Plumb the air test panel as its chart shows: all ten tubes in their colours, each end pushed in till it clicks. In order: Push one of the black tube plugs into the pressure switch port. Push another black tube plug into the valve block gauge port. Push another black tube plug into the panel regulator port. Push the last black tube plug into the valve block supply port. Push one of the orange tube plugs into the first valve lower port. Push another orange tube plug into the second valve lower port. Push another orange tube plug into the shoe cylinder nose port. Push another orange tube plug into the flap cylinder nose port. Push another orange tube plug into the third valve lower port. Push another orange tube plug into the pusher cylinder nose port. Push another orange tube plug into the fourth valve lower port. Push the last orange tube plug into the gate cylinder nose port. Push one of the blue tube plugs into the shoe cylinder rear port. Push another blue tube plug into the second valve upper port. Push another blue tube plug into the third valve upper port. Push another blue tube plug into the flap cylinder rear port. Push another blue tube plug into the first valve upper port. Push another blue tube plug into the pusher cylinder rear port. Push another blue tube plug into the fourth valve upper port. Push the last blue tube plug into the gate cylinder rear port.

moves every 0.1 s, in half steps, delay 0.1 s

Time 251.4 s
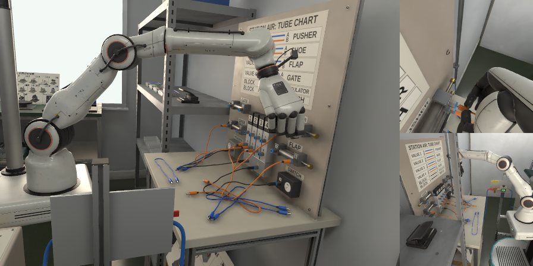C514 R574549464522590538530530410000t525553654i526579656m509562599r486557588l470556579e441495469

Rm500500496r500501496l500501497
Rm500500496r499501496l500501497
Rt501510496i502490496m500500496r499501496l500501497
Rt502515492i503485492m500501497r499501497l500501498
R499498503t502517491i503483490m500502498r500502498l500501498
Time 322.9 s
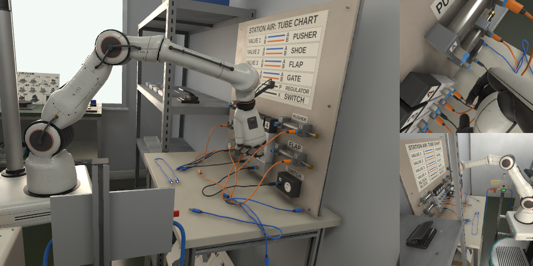C514 R549570511490565575546570445010t524544655i525589657m509562604r486558593l470555583e431489472

R460474535491456471500
R457484527491456471500
R451496519494456472500t500497500i500503500
R446512505494458474500t500495500i500504500
R440528493497462475500
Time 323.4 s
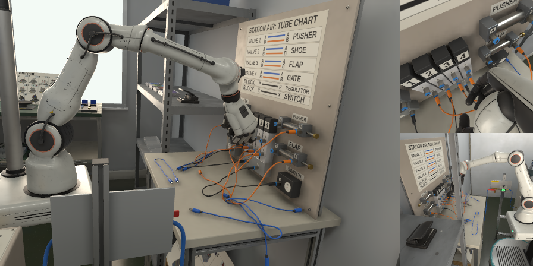C514 R536567517479574563582549470013t524542655i525591657m509561605r486557594l469555584e418482472

R436540484498464477500
R437546481498468479500
R444542494497470480500
R445540506495468476500
R446536521491468471500
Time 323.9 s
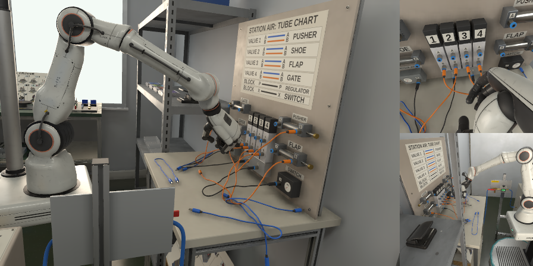C514 R520578515477581554596528498017t524539655i525593657m509562605r486557594l469555584e406478470

R446538527489468470500
R446546527486470473500
R447558523483472477500
R455570517481474479500
R471574513483478483500
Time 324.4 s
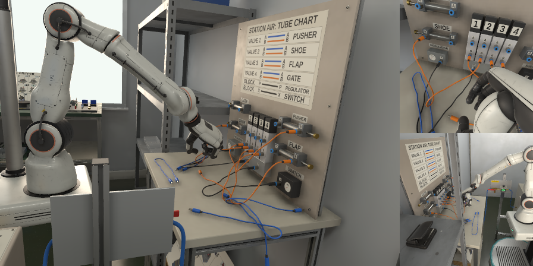C514 R506593520486592536597504525017t524539655i525593657m509562605r486557594l469555584e399476471

R496568512488484490500
R517554511492492495500
R523536509
R517520506
R510506503499500498500
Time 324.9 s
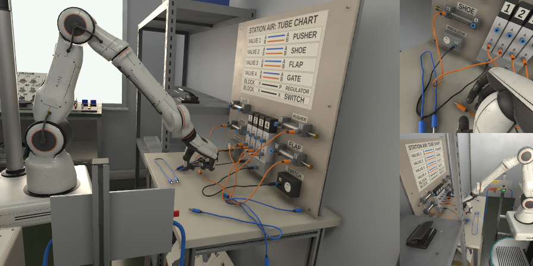C514 R508608523490596526594501535017t524539655i525593657m509562605r486557594l469555584e410479474

hold
hold
hold
R500498500t500505500i500497500
R501500502t500505499i500498499r500500499
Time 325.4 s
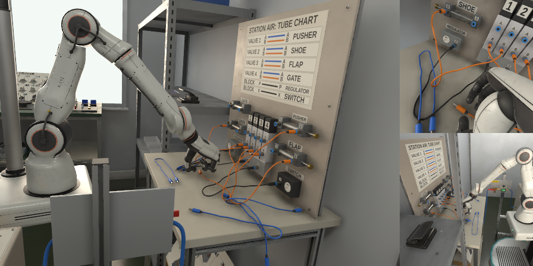C514 R508609523490596525594500535017t524539655i525593657m509562605r486557594l469555584e410479474

R501502504t500509498i500494498m500500497r500501497l501501498
R502504506t500499500i500499500m500501500r500501500l501500500
R502504506502500499500t501502499i501495498m500500498r500500499l501500499
R502502506t500497501i500500501m500500502r500500502l500500501
R502502506t500501500i500497500m500500501r500499500
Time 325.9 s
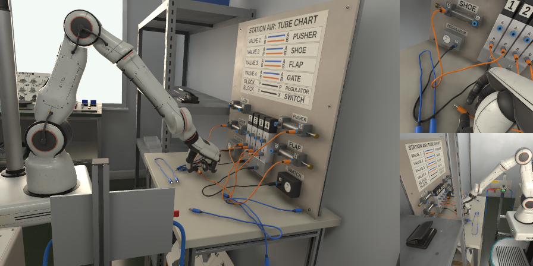C514 R509610524490596526594500535008t525545653i525588655m509562604r486557593l470555583e412480475

R501504504t499499501i499501501m500500502r500500501l500500501
R498508501
R497508499
R499508498
R499508498
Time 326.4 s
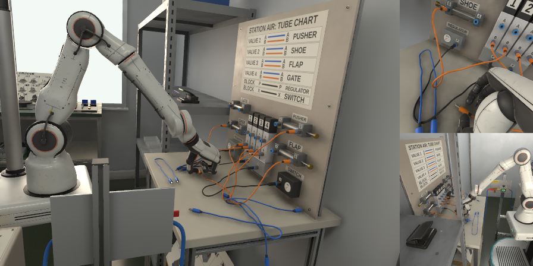C514 R509612525491596526594500535009t524544654i525589656m509561606r486557594l470555584e413480475

R499508498
R497508499
R498498501t500500501
hold
R500498500t500499501
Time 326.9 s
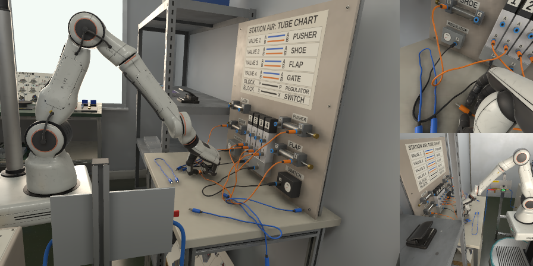C514 R509613525491596526594500535009t524545654i525589656m509561606r486557594l470555584e414480475

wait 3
Rt500505500i501495500
hold
Ri501495500
Rt500502500i500495500
Rt500502500i500495500
